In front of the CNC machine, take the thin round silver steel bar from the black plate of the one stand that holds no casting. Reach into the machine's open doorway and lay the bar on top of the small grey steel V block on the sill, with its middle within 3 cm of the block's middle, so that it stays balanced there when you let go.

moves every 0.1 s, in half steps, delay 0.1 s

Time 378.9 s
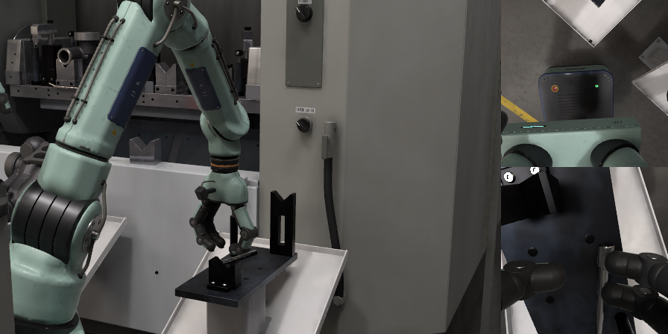C512 R486629628500600500427500568031t500472659i515526660m485526660e459498569 L352551620500600500594500534152t500592677i515409678m485409678e310494543

R487516513500504500500
R494522508
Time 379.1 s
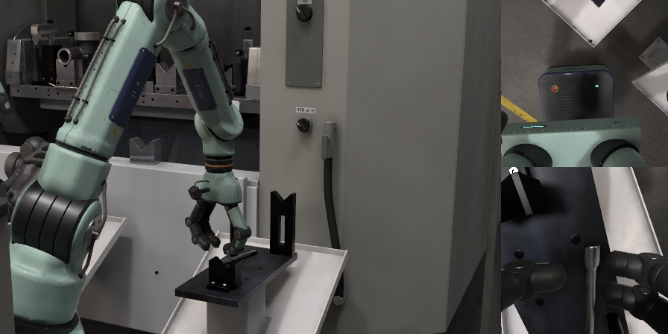C512 R483629630500600500428500570031t500472659i515526660m485526660e458498571 L352551620500600500594500534152t500592677i515409678m485409678e310494543

R498526503
R500526500
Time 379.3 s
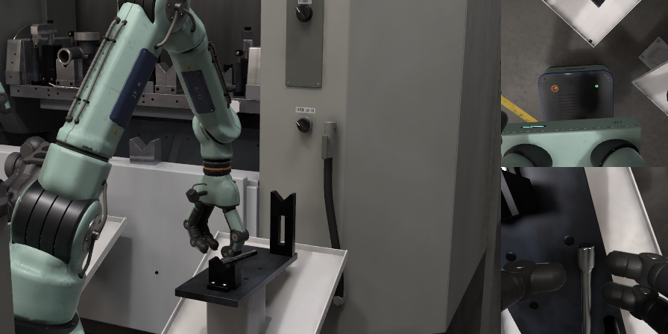C512 R483632631500600500429500571031t500472659i515526660m485526660e458499573 L352551620500600500594500534152t500592677i515409678m485409678e310494543

R500524497
R498520499
